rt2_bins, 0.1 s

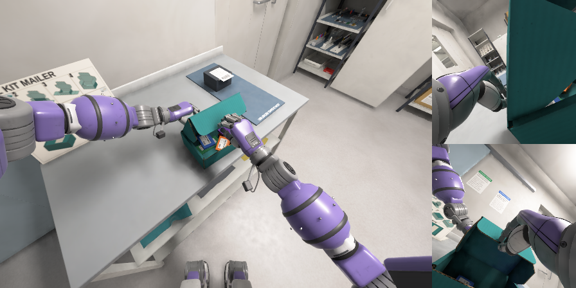R 465 -22 988, 71 54 -46, 37 28 89, 4, tips 15 38 124, 21 56 125, 4 57 125, -12 57 122. L 585 83 889, 23 -42 -88, -58 66 -47, 3, tips 15 -37 124, 21 -56 125, 4 -56 125, -12 -57 121. Base. Head 0 54. Camera 126 0 1373, 58 0 -81, 0 -100 0

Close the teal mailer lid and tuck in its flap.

0 127 127 133 120 139 128 244 128 128 128 128 128 128 128 128 128 128 128 128 128 128 128 128 128 128 246 128 128 128 128 128 128 128 128 128 128 128 128 128 128 128 128 128
